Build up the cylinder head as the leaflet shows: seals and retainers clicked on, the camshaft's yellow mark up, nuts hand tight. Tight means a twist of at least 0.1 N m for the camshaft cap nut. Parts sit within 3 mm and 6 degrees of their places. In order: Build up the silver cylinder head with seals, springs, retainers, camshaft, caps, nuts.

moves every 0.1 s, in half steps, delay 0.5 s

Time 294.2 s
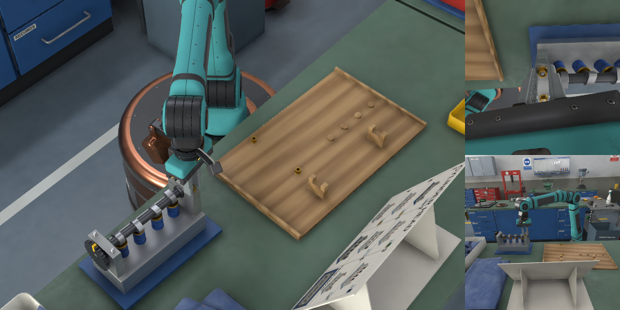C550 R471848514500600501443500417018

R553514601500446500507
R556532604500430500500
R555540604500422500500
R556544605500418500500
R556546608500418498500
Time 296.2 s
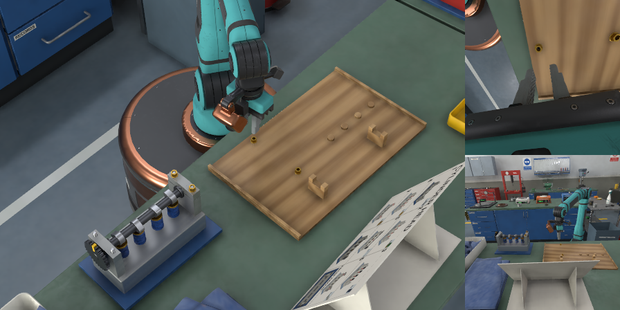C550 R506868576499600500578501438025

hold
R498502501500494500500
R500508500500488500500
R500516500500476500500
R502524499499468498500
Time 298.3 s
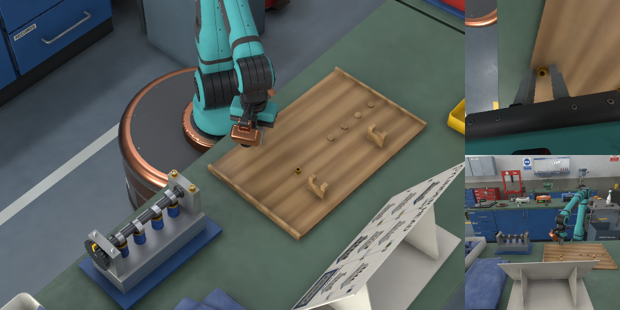C550 R508883579499600499596500472015

R501448502
R501446502
R499458502
hold
hold
hold
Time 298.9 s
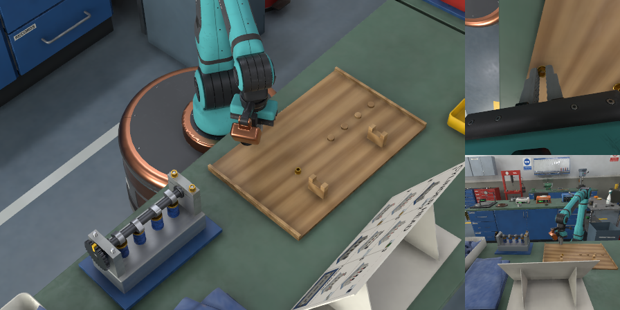C550 R508880579499600500596500472013

hold
R501480502
R500458500
R494422495500498500500
R486394487500496500500
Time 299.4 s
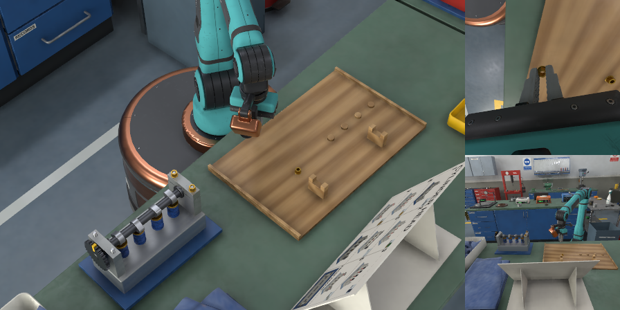C550 R508874579499600500596500472013

R469380472500484500500
R452382453500472500500
R430400431500452500500
R416422414500438500500
R406448401500428500500
R401464392500424500500
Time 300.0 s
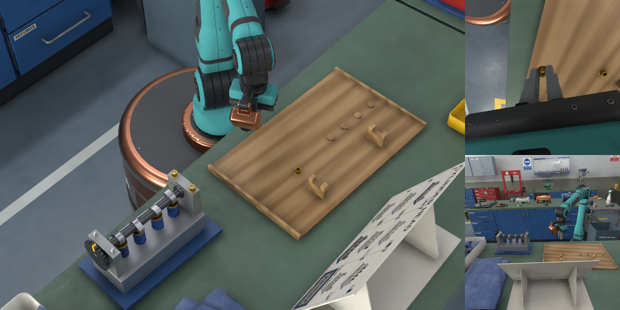C550 R507865578499600499596500473013

R398472391500422502500
R396474389500420502500
R393476391500420502500
R391476392500420500500
R392478393500420500500
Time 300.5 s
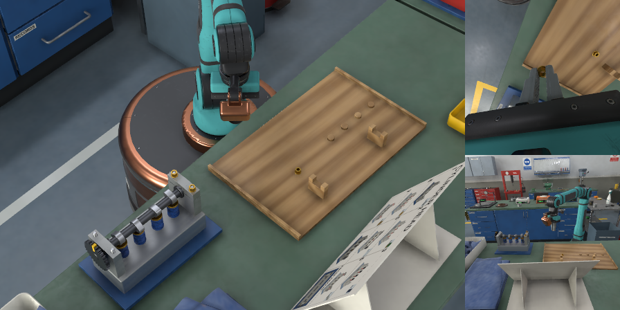C550 R495846565500600499600500503013

R395476390499420502500
R396476390499420502500
R394474391499420501500
R392476391500420500500
R393478392500420500500
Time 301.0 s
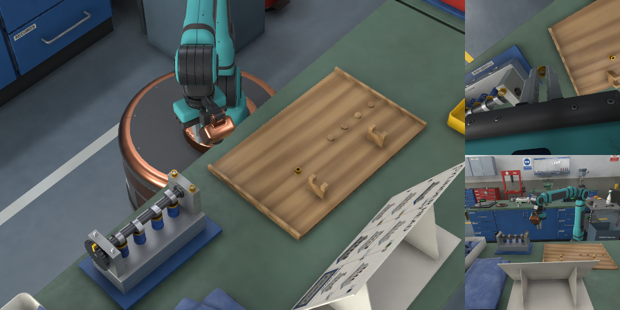C550 R475842544500600500584500554013

R395480391500420500500
R396480391498420501500
R395480392498420500500
R395482395498422502500
R396490396500432502500
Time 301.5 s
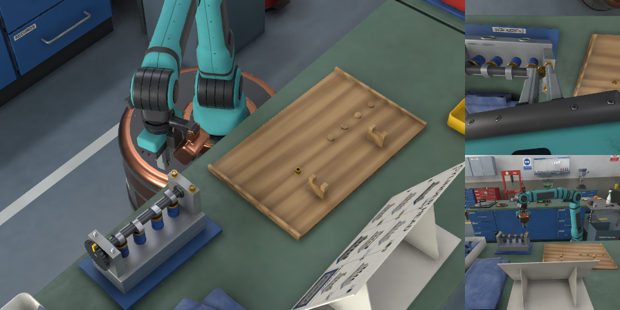C550 R454837522501600500545500590013

R402502401500444502500
R422528423500462500500
R449552450500478500500
R472552474
R489540490
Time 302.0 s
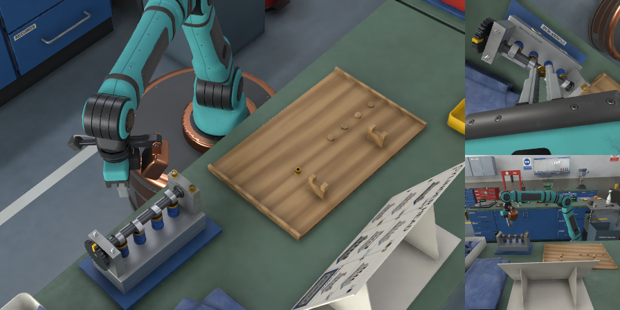C550 R434833500501600500492500600013

R497524497
R498516499
R499512502
R499510502
hold
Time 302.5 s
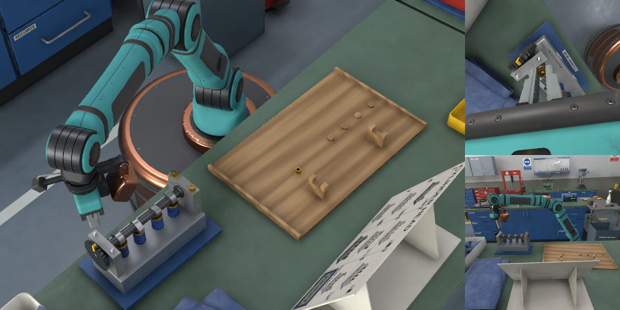C550 R420839486501600500466500594013

hold
hold
hold
R499504502
R499510502
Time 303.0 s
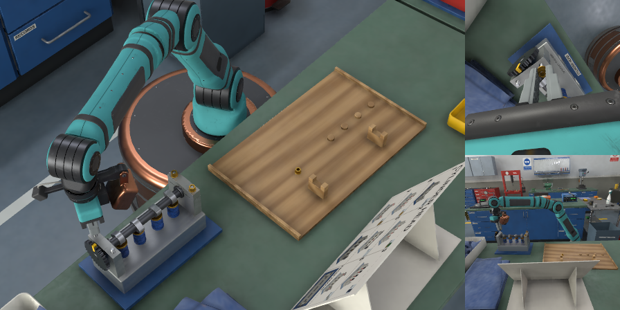C550 R419843485501600500466500594013

R500516500
R500518500500504500500
R499514502500528500500
R499506502500558500500
R499502502498594499500
R500502502498624500500
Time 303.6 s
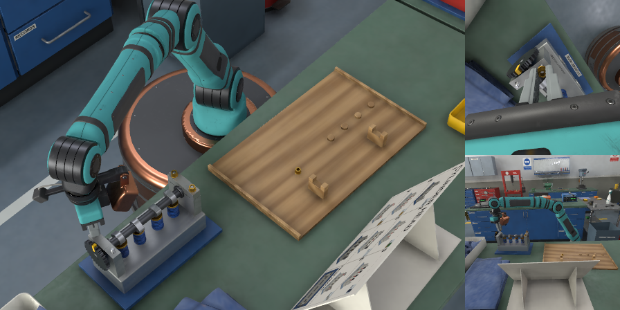C550 R419845485501600500466500594013

R500502502498642500500
R500502502500650500500
R501502502500654500500
R499502503500656500500
R500502503500656500500
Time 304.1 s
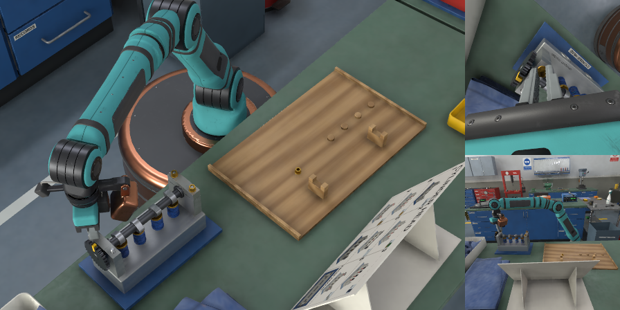C550 R420847485500600500498500600013

R500502503500656500500
R499502502500656500500
R499502502500656500500
R500502502500656500500
R500502502500656500500
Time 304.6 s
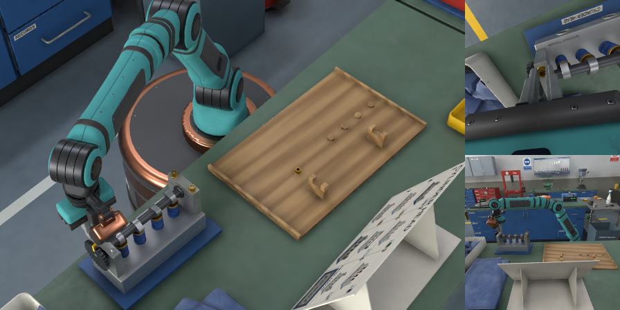C550 R420847484500600500583500555013

R501502502500656500500
R499502503500656500500
R500502503500656500500
R501502503500656500500
R499500502500656500500
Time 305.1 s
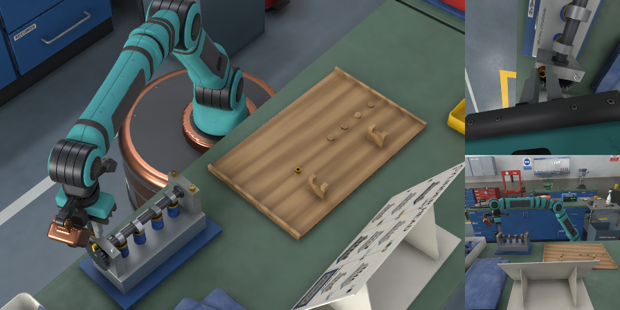C550 R420847484500600500590500456013

R500500502500656500500
R500500502500656500500
R500502502500656500500
R501500502500656500500
R501500502500652500500
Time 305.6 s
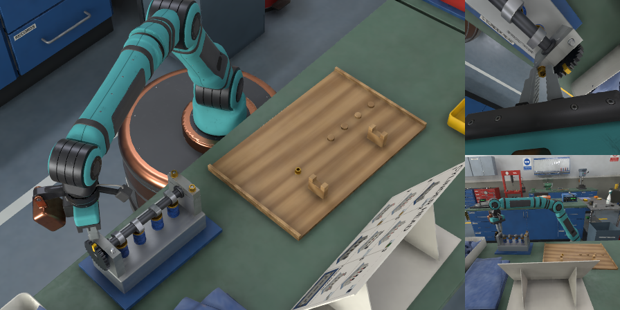C550 R420847484499600500507500400013

R502500501500636500500
R502500501499614497500
R502500501499578497500
hold
hold
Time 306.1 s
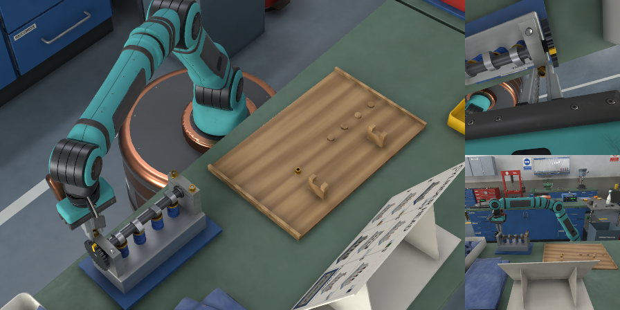C550 R419847484499600500417500444013

hold
hold
hold
R500500500500500500514
R500500500500500500506
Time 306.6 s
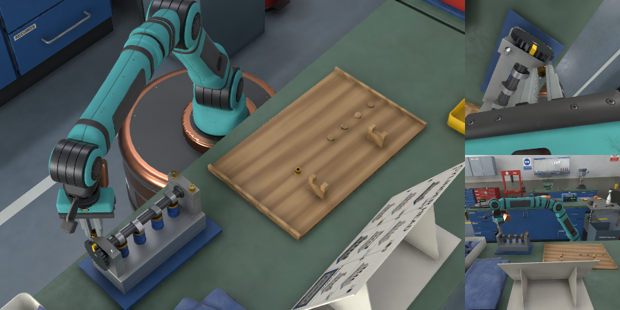C550 R419847484500600501400500502013

hold
hold
R498494504500496500500
R498490504500472500500
R498484502500442500500
R500484502500404498500
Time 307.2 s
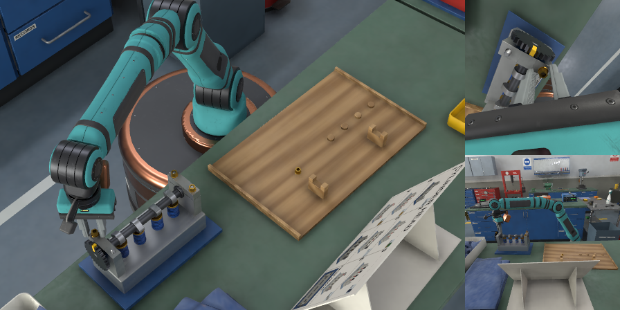C550 R420847484500600501400500504018

R500488504500378498500
R499494504500360500500
R500496504498354499500
R501496503498350499500
R500496503500350500500
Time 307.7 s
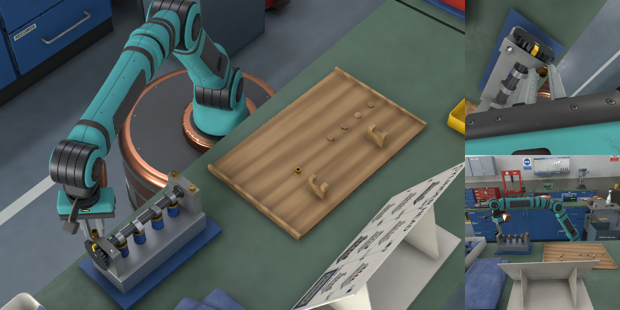C550 R419847484500600501400500492019

R499496503500348500500
R499496503498348501500
R498496502498348500500
R498496502498350500500
R500496502500350500500
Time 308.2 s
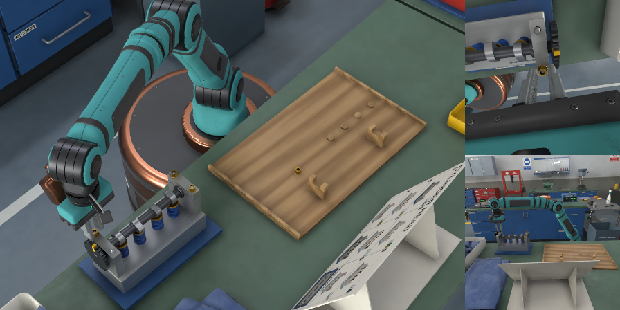C550 R420845484500600501444501417019

R499498502500350500500
R500498503500348500500
R498498504500348500500
R499496503499348498500
R499496503499350498500
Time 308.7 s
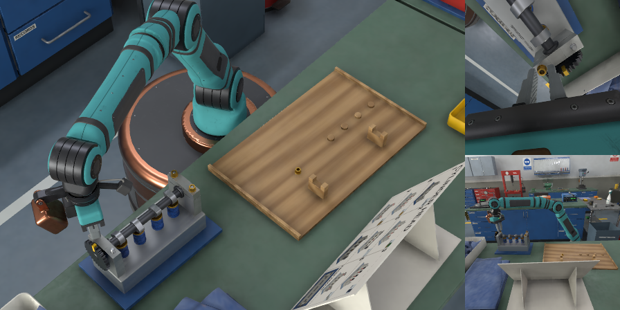C550 R420845484499600500542500409019

R500498502500350498500
R500498504500350500500
R499496504500348500500
R498496504500348500500
R499496502500348500500
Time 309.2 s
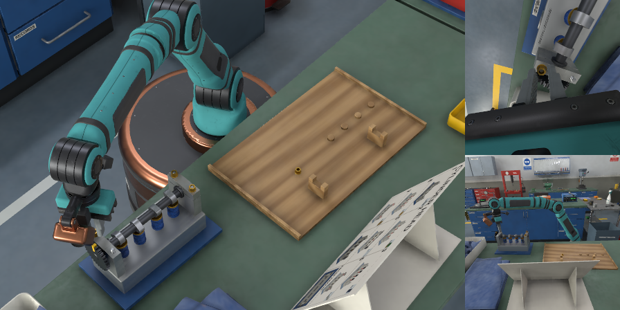C550 R420845484499600500599501488019

R498498501500350500500
R499498503500352500500
R499502502500364500500
R498508504500384500500
R497508504500420500500
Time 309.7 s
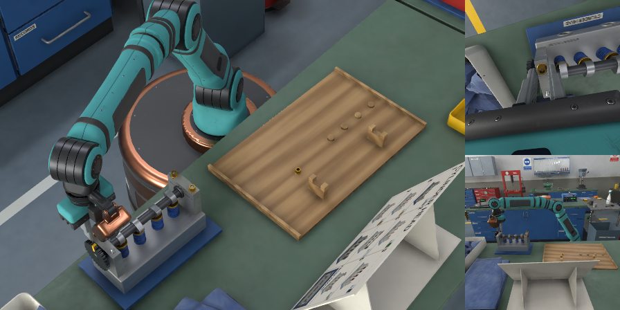C550 R420845484500600500562500578019

R499504504500454500500
hold
R499498502500494500482
hold
hold
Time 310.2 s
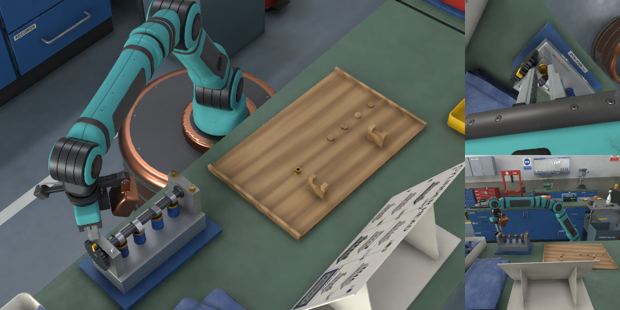C550 R420846484500600500472501596019

hold
R500498500500504500500
R500498500500526500500
R500498500500556500500
R500498500498592499500
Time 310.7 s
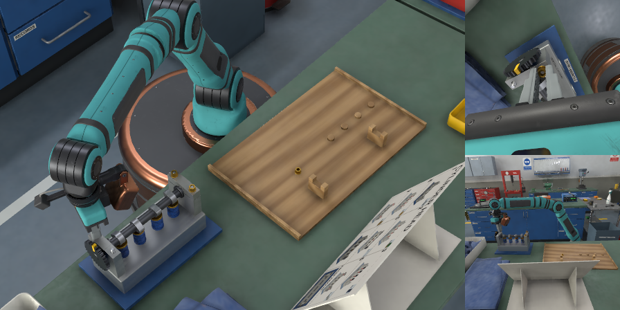C550 R419847484500600500453500588013

R500498500498620499500
R500498500498638499500
R500498502498648500500
R500498502498652500500
R501498502498652501500
R501498502498652501500
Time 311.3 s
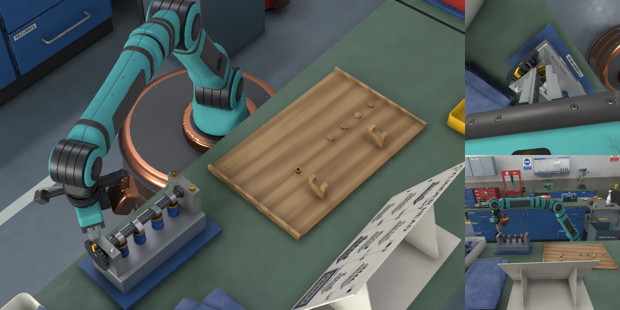C550 R419847485500600501475500597013

R500498500498652501500
R500498500499654502500
R500498500497654501500
R499498502498654499500
R500498502498652500500
